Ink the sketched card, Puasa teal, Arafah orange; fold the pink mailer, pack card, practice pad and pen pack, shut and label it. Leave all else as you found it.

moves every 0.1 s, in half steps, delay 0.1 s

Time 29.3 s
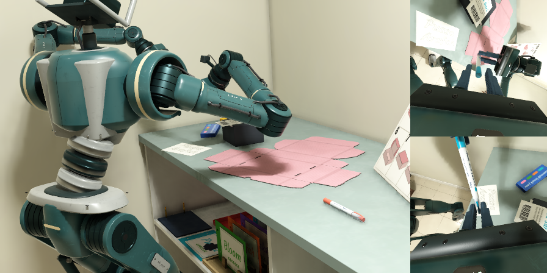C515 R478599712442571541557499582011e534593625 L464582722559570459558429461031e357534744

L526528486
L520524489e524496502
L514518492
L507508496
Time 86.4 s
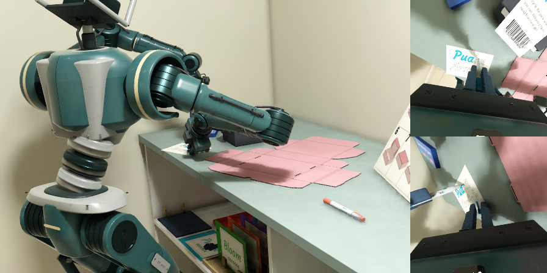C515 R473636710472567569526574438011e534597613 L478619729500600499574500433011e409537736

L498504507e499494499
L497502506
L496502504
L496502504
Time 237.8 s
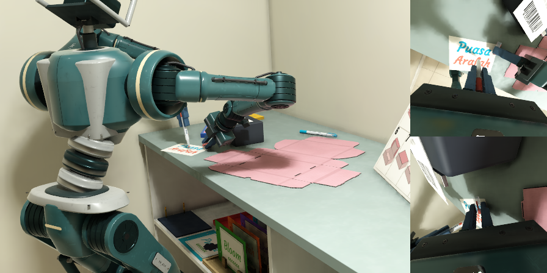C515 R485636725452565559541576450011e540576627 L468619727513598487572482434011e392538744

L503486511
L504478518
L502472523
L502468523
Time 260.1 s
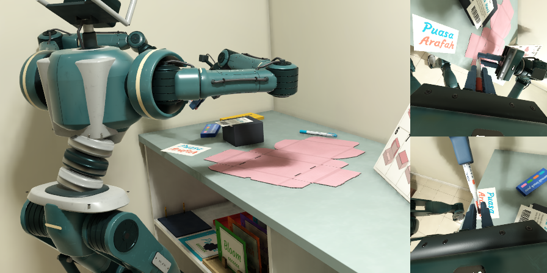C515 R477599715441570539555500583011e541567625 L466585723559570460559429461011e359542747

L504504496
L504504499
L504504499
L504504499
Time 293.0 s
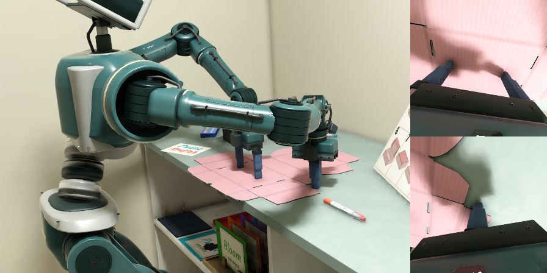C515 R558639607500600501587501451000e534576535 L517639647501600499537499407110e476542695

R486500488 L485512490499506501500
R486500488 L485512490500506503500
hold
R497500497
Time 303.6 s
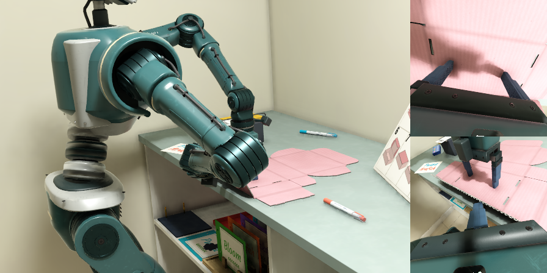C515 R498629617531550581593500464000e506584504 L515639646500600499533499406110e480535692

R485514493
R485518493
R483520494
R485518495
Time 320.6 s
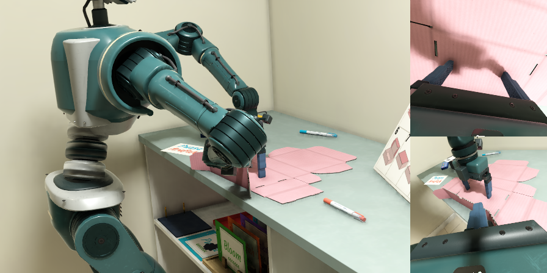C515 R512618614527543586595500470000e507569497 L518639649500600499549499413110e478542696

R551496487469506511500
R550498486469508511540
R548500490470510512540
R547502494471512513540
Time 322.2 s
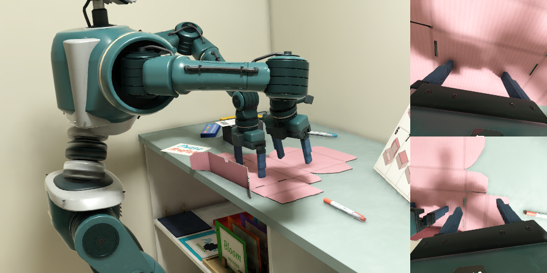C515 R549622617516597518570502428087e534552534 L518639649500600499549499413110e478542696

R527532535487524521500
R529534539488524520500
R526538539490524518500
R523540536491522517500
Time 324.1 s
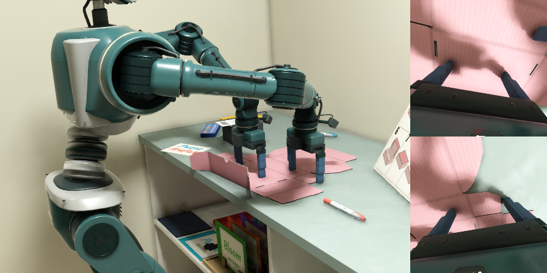C515 R556638629498600504549505413110e535562558 L518639649500600499549499413110e478542696

R497506506
R494506508
R494506511
hold
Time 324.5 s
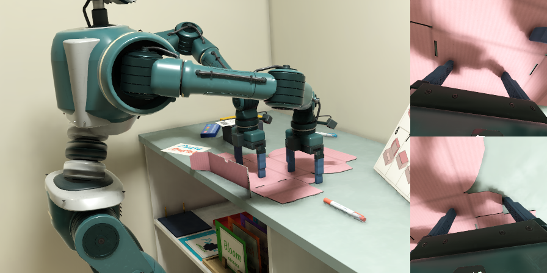C515 R555639630499600503550503413110e535562559 L518639649500600499549499413110e479542696

R496504510
hold
R497504506
hold
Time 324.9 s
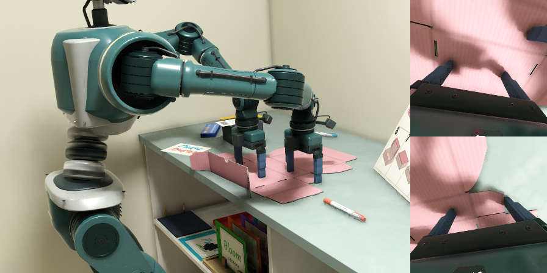C515 R555639631499600503549503413110e535562560 L518639649500600499549499413110e478542696

hold
R497502506
R497498506
R497492506e503490500
R497486506
R496486507
R497486508
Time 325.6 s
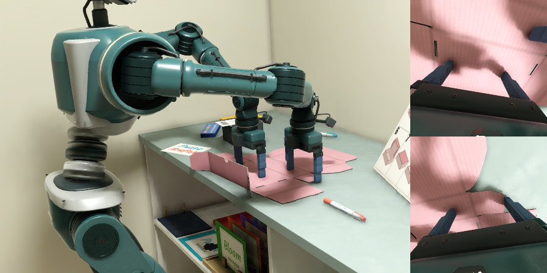C515 R555637631499600504549504413110e536560559 L518639649500600499549499413110e478542697

R496486510
R496486510
R496486510501500501500
R494486511
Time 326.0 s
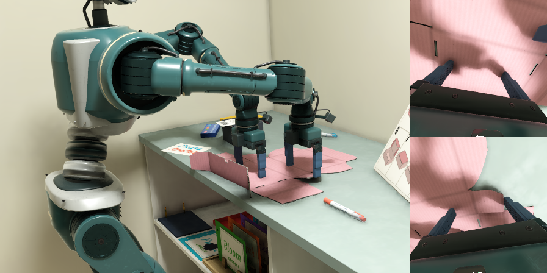C515 R555634631499600503549503413110e536559559 L518639649500600499549499413110e478542697

R494488511
R494488511
R493488513
R493488513
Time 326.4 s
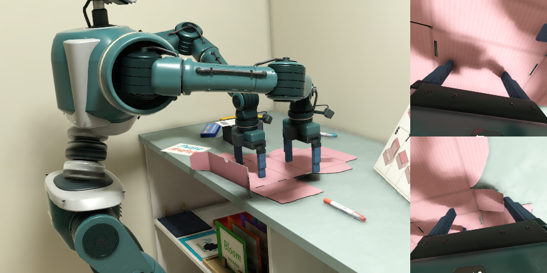C515 R554631632499600503549503413110e536557560 L518639649500600499549499413110e478542697

R491490514
R491490514
R493494513
R494498511
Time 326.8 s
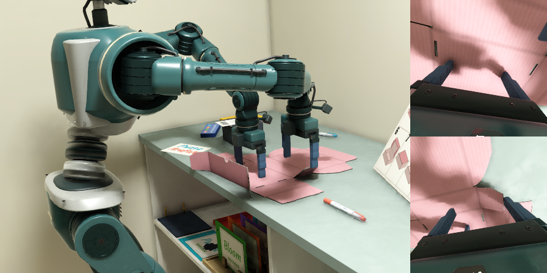C515 R553628634499600503549503413110e536556561 L518639649500600499549499413110e478542696

hold
hold
hold
R496502507507500504500
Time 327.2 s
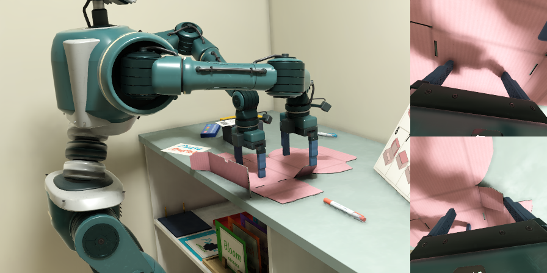C515 R553627634499600503549503413110e536556561 L518639649500600499549499413110e478542697

R496500507510500507500
R496498507515500510500
R497496508520500512500
R497496508520500512500
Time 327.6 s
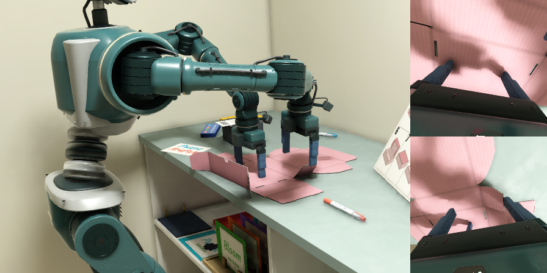C515 R553626635495599511548512413110e536557557 L518639649500600499549499413110e478542697

R497496508520500512500
R497496508521500513500
R496494510521498513500
R496496510520498512500
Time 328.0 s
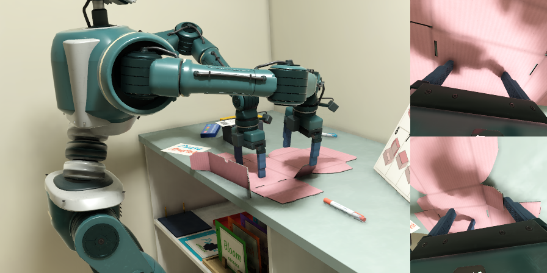C515 R553623635487596523547526416110e536559551 L518639649500600499549499413110e478542697

R496498510521500510500
R497498508522500512500e496512473
R497498508521498513500
R496500510521498513500
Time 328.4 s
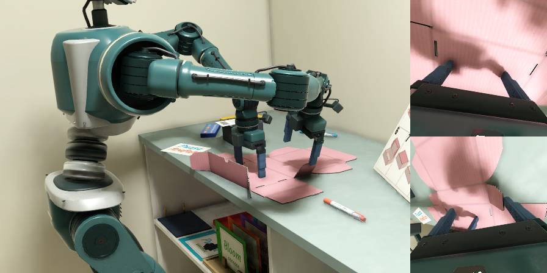C515 R553621634481592535545540420110e535561546 L518639649500600499549499413110e478542697

R496500510522498512500
R496502510520500512500
R494504508514500509500
R500500503510500504500
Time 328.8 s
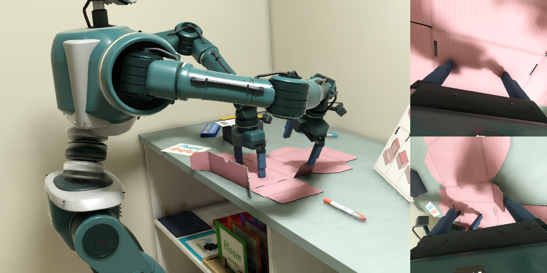C515 R552621635475586544542551425110e534564543 L518639649500600499549499413110e478542697

hold
hold
R503502500500500500500
R503502500499498501500
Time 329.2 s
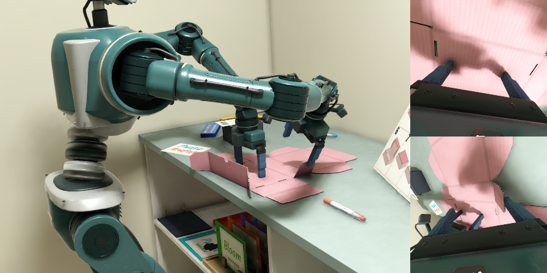C515 R552620635475585547542553426110e534564542 L518639649500600499549499413110e478542697

R501506504500494511500 L497520500
R501508510499488523494
R501514510494484525500
R501518507491482522485
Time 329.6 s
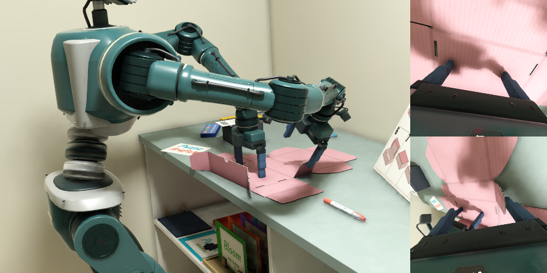C515 R552622637460581542540557428104e534567550 L518639649500600499549499413110e478542697

R503520506490482521500
R504520504488484520487
R504516499493490513500
R506512494497496506484
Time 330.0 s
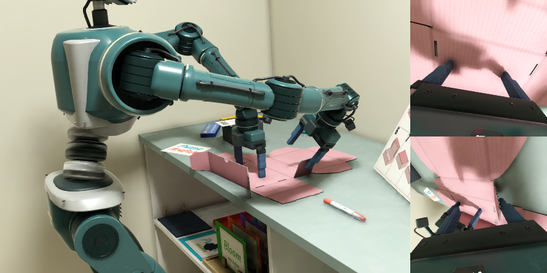C515 R553626637445577531540557429082e533568564 L518639649500600499549499413110e478542696

R507512493
R507510493500500500484
R506510492500500500500
R507510490500500500485
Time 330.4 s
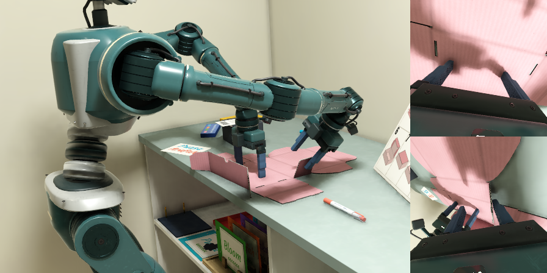C515 R554627635444577531540557429058e533569565 L518639649500600499549499413110e478542697

R507510490
R506510492500500500485
R506510492
R507510490499500501484
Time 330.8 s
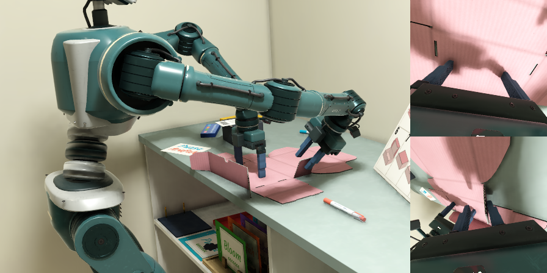C515 R555629633445577531540557429034e533570564 L518639649500600499549499413110e478542697

R507510490
R507510493500500500487
R506510492
R506508492500500500494
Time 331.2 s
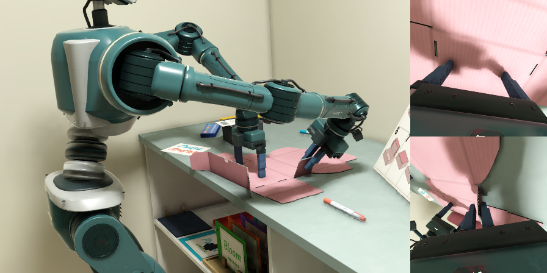C515 R556631631444577530540557428012e533571565 L518639649500600499549499413110e478542697

R506508492
R506506494
hold
hold
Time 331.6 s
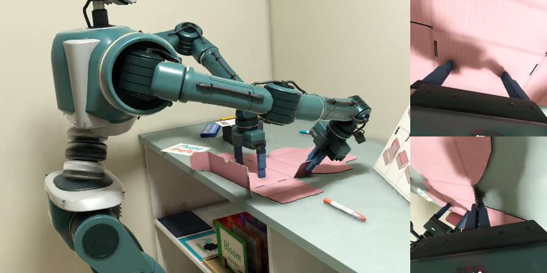C515 R557632629444577530540557429004e532571564 L518639649500600499549499413110e478542697

R501502501500500500495
hold
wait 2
R501504499
hold
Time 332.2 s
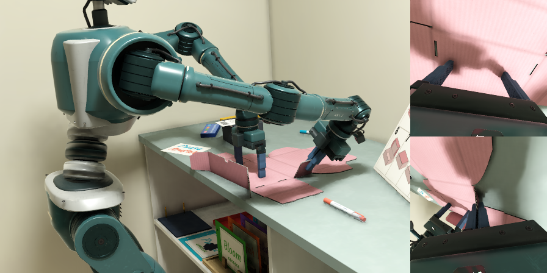C515 R557632630444577531540558429002e532571564 L518639649500600499549499413110e478542696

hold
hold
R501504499503500497500
R500502497507500493500
R499500496512500486500e506494448
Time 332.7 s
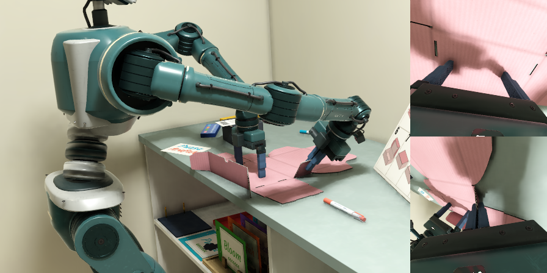C515 R557632629446577533542559431002e533571561 L518639649500600499549499413110e478542696

R497500494515500483500e504494438
R497500494517498483500
R497500494517498483500
R497500494517498483500
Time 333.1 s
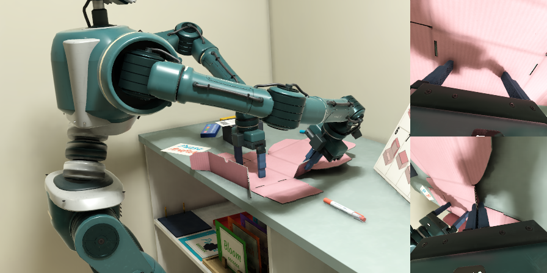C515 R556630628455578543550562439002e533571548 L518639649500600499549499413110e478542696

R497498494519498482500
R497500494519498482500
R497500494520498484500
R497500494519496485500
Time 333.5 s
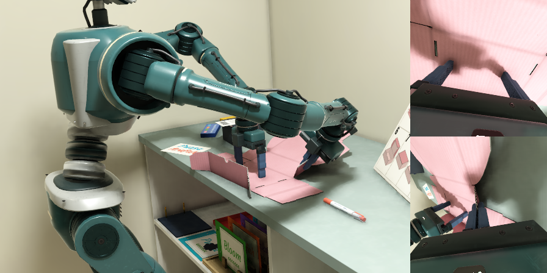C515 R555630627464576554558563449002e531573538 L518639649500600499549499413110e478542696

R497498494519496485500
R497498494520496484500
R497498494520494484500
R497500494520494484500
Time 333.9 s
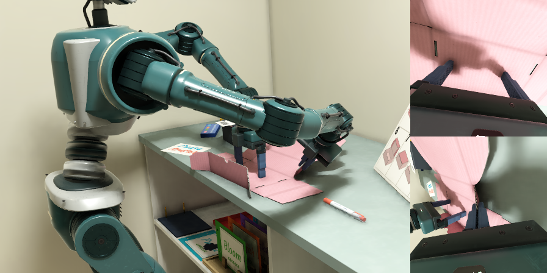C515 R554629626470572563567563461002e528575530 L518639649500600499549499413110e478542696

R499500493519492485500
R500500494519492485500
R500500494519492485500
R500500494516494488500e491504481
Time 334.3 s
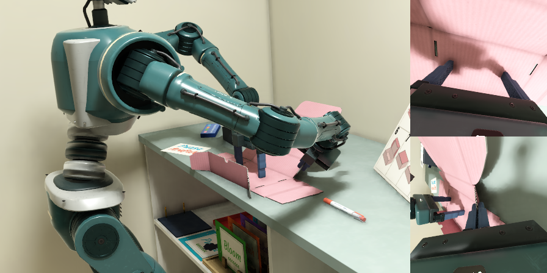C515 R553629625474565571576560474002e525578525 L518639649500600499549499413110e478542696

R502500496510496490500
R501500499506498494500
hold
hold
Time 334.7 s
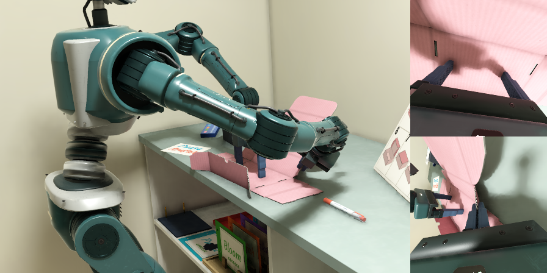C515 R552629625475562574578558478002e524578524 L518639649500600499549499413110e478542696

R501500499503498497500 L496512501
R501500499504498496500 L494502506
R501500499506498494500 L488484514
R501500499507496493500 L481466524
R499498499510494490500 L472458543
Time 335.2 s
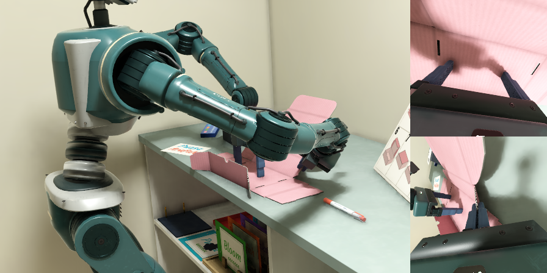C515 R552629624474560576580557481002e523579523 L517636651500600499548499412110e476539700

R499498499512494489500 L459466564e452462554
R497494497513492488500 L451470577e442462561
R497490497514490486500 L451470577e430482569
R497488497517488483500 L450472581e419498572
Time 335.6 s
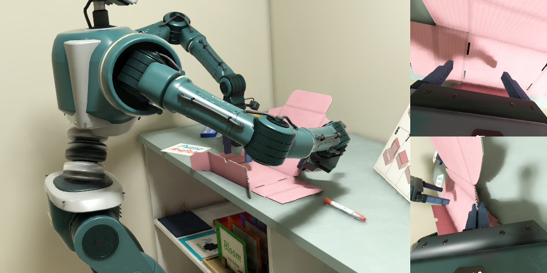C515 R552627624474555580585553491002e521580521 L507628665500600499548499412110e463532714

R496486496519486482500 L447476581e411510569
R496480496520484481500 L448478582e407512561
R496476496522482479500 L451482582
R494478494522480479500 L456482581e408512543
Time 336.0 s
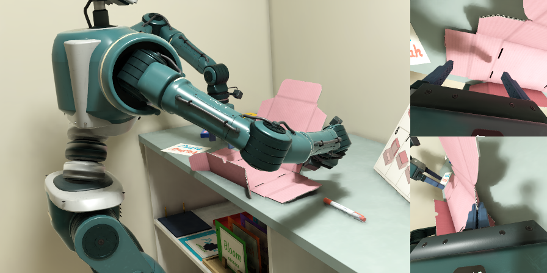C515 R551623623472546584591542508002e519583519 L496623683500600499548499412110e442534728

R493478493522480479500 L457482577e407518536
R493482493519480479500 L462486564
R494486494518480478500 L472490543
R496490496519480476500 L487494521
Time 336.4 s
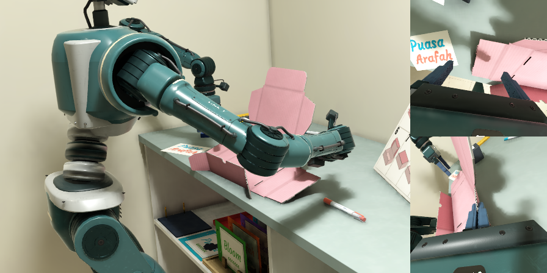C515 R549618621465538585593525527002e518585520 L487619698500600499548499412110e425537733

R496494498516480476500
R496496498516480476500
R497498497515480475500e504500513
R499500499515482475500e504498513
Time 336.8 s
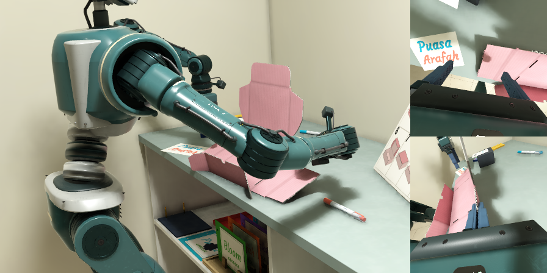C515 R548617620458534584590505543002e518587522 L486619700500600499548499412110e425536733

R500502500513482473500
R500506500512482475500
R500508500511482473500
R499510501511482473500
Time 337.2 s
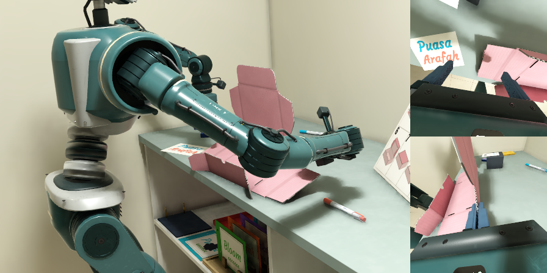C515 R548617620452534581582484555002e519587526 L486619700500600499548499412110e425536733

R499512501509484472500
R499514501509486472500
R500516500508486473500
R501520501506488472500
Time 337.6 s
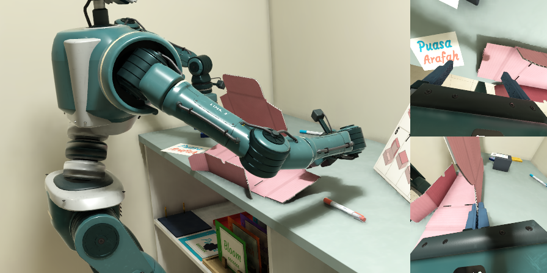C515 R547620620450538578570464562002e520588528 L486619700500600499548499412110e425536733

R500520503508488470500
R499520501506490472500
R497520500506490472500
R497520500505492473500e499498490
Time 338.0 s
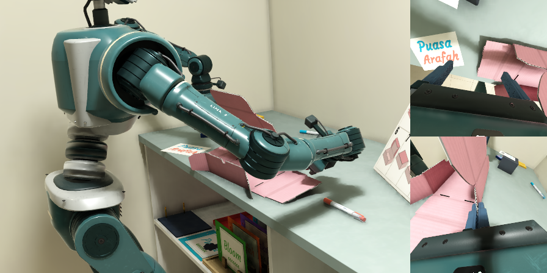C515 R547624620451543576555448565002e519590529 L486619700500600499548499412110e425536733

R497518500503492475500
R497516500505492476500
R496516498505494476500
R497514497503494477500
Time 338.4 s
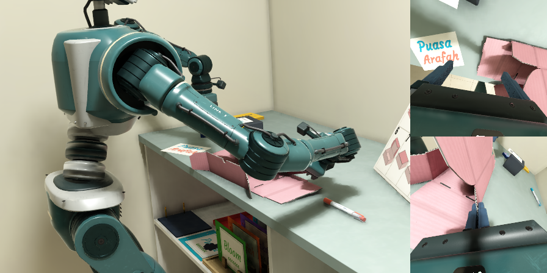C515 R546628620455549574540436566002e518590527 L486619700500600499548499412110e425536733

R497512497503494480500
R496508498505494482500
R496506498503496483500
R497504500500496489500
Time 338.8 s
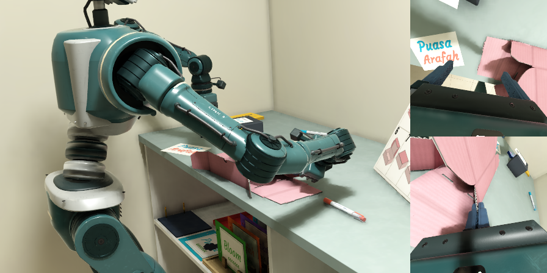C515 R545630620459552575528430565002e517590525 L486619700500600499548499412110e425536733

hold
hold
hold
hold
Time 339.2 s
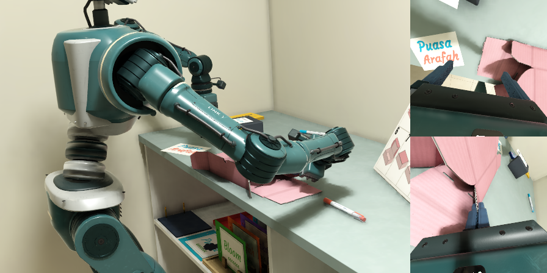C515 R545630620459553574526429565002e517590525 L486619700500600499548499412110e425536733

hold
hold
hold
hold
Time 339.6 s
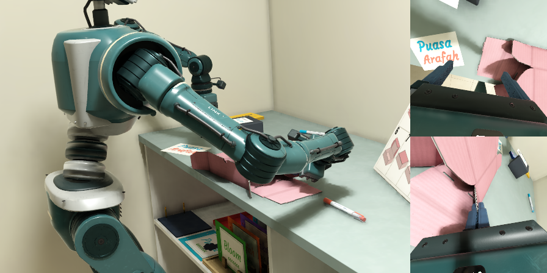C515 R545630620460554574526429566002e517590525 L486619700500600499548499412110e425536733

hold
hold
hold
hold
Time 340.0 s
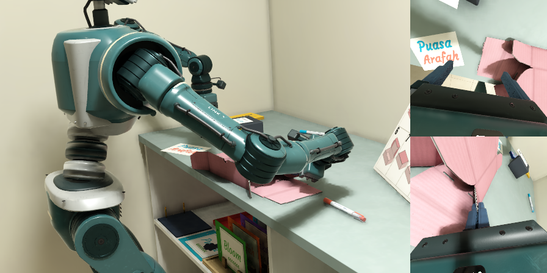C515 R545630620460554574525429566002e517590525 L486619700500600499548499412110e425536733

hold
hold
L500502500500500500460
R500502500499498496500 L501506499499500499460
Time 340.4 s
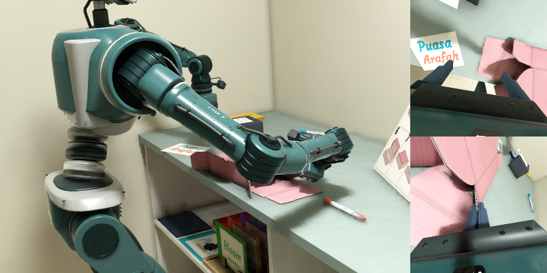C515 R545630620460554574525429566002e517590525 L486619700500600499548499412110e425536733

R500502500497498494500 L502514496497500500460
R500500500497496491500 L504522493496500498460
R500500500497494489500 L504528490496500498460
R500500500497494489500 L506528489494498497460
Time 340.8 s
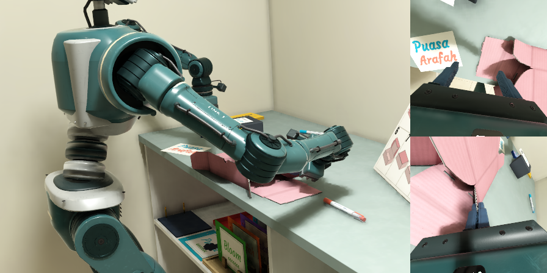C515 R545630620460556572521429567002e518589525 L487622699501600497548497412078e426538733

R500502500496494490500 L506528489494498497460
R500502500496494490500 L507526490496500496460
R499502501496494487500 L507526490496500496460
R500502503496494487500 L504528490494498497464
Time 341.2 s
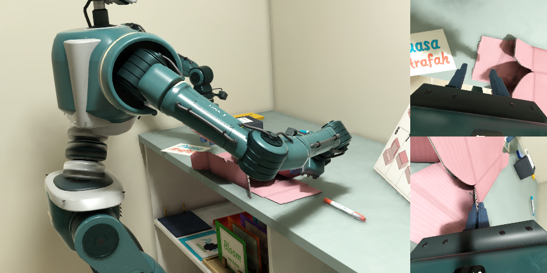C515 R545630620461561569515430570002e519588525 L488628697503600493549492413042e428541733

R500502503495494489500 L504528490
R500504503493494487500 L504524493497500497500
R500504503493494487500 L504522493
R500502503493494487500 L502520493
